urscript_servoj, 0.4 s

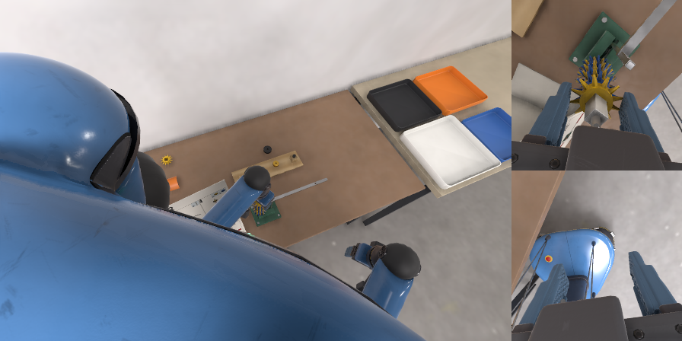R joints 0 -23 131 0 -100 -2, 315 -213 997, 13 1 -99, 5 -100 0, 70. L joints -13 -19 120 0 -97 3, 329 161 956, 8 -2 -100, -17 -98 0, 56. Torso joints 842. Base. Camera 84 32 1747, 39 23 -89, 51 -86 0
servoj([-0.0080, -0.4033, 2.2825, 0.0050, -1.7493, -0.0426]) # right
rq_move(66) # right
servoj([-0.2191, -0.3273, 2.1026, -0.0021, -1.6951, 0.0443]) # left
rq_move(104) # left
set_torso([0.842])
set_base([0.000, 0.000, 0.0000])

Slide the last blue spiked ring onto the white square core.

rq_move(66) # left
